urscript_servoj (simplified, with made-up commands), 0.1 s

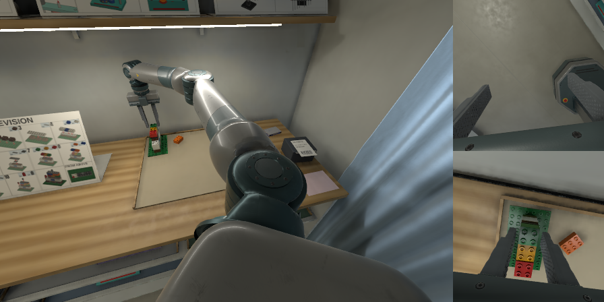R joints 93 57 -92 48 -89 91 -133, 664 -663 116, 0 0 -100, -83 -56 0, 42. L joints 142 63 -111 91 114 -116 29, 495 489 425, 0 0 -100, 0 -100 0, 128. Torso joints 625. Base. Head -72 41. Camera 80 -81 578, 22 -72 -66, -95 -30 0
right: servoj([1.6193, 0.9936, -1.6131, 0.8427, -1.5463, 1.5800, -2.3203])
right: rq_move(172)
left: servoj([2.4785, 1.1012, -1.9326, 1.5857, 1.9857, -2.0178, 0.5059])
left: rq_move(0)
set_torso([0.625])
set_base([0.000, 0.000, 0.0000])
set_head([-1.2638, 0.7214])

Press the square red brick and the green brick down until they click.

right: servoj([1.6438, 0.9911, -1.6112, 0.8396, -1.5511, 1.6065, -2.2556])
right: rq_move(166)
set_base([0.000, 0.000, 0.0003])
